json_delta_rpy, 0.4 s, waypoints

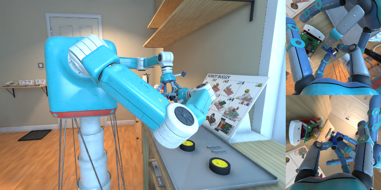R 447 -46 957, -12 96 -24, 25 26 93, 10, tips 0 -11 123, 77 0 121, 0 13 123, -76 0 121. L 421 -37 964, 3 -25 -97, 9 -96 25, 28, tips 0 21 124, 96 0 109, 0 -21 123, -92 0 112. Base. Camera 63 -761 1111, 27 95 -17, 96 -27 -1

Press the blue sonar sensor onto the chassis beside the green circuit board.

{"right": {"position": {"x": -0.5, "y": 0.3, "z": -0.1}, "rotation": {"roll": 0.0, "pitch": 0.0, "yaw": -0.5}, "grip": 0.00, "thumb": {"thumb_x": 0.0, "thumb_y": 11.0, "thumb_z": -6.3}, "index": {"index_x": -0.3, "index_y": 0.0, "index_z": 0.2}, "middle": {"middle_x": 0.0, "middle_y": -14.9, "middle_z": -7.9}, "ring": {"ring_x": 0.3, "ring_y": 0.0, "ring_z": 0.1}}, "left": {"grip": 0.14, "thumb": {"thumb_x": 0.0, "thumb_y": -6.0, "thumb_z": -1.0}, "index": {"index_x": 0.1, "index_y": 0.0, "index_z": 0.3}, "middle": {"middle_x": 0.0, "middle_y": 5.0, "middle_z": 0.0}, "ring": {"ring_x": -3.9, "ring_y": 0.0, "ring_z": -3.9}}, "base": {"forward": 0.0, "left": -0.1, "turn_left": 0.1}}
